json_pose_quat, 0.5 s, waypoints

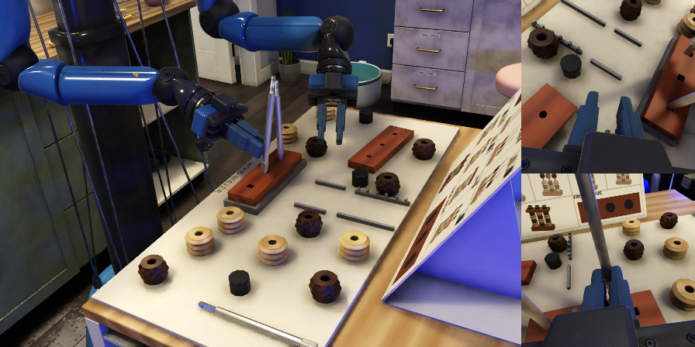R 498 -32 105, 94 11 -33, 15 -99 9, 9. L 527 125 72, 43 -61 -66, -79 -61 5, 24. Base. Camera 1149 -620 559, -64 58 -50, 70 71 -7
{"right": {"position": [0.498, -0.032, 0.105], "rotation": [0.006, -0.810, -0.085, -0.580], "gripper": 0.009}, "left": {"position": [0.527, 0.125, 0.072], "rotation": [0.202, 0.822, -0.394, 0.359], "gripper": 0.024}, "base": [0.000, 0.000, 0.000]}

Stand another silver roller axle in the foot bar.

{"right": {"position": [0.474, -0.012, 0.093], "rotation": [0.080, -0.783, -0.104, -0.608], "gripper": 0.000}, "left": {"position": [0.528, 0.125, 0.072]}}
